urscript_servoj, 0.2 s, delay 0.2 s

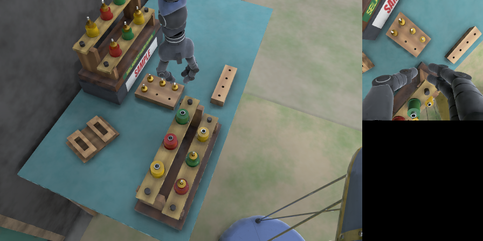R joints 103 45 -124 110 -67 1 -66, 682 -311 215, -6 -4 -100, -78 -62 7, 23, tips 0 -24 177, 15 22 178, -15 22 178. Torso joints 891. Base. Camera 425 231 944, 20 -46 -86, -90 -43 2
servoj([1.7904, 0.7845, -2.1655, 1.9196, -1.1718, 0.0257, -1.1559])
rq_move(216)
set_thumb([0.000, -0.024, 0.177])
set_index([0.015, 0.022, 0.178])
set_middle([-0.015, 0.022, 0.178])
set_torso([0.891])
set_base([0.000, 0.000, 0.0000])

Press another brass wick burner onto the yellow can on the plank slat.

servoj([1.6994, 0.7958, -2.1833, 1.7358, -1.1142, 0.0342, -1.1562])
rq_move(215)
set_base([0.000, 0.000, -0.0003])
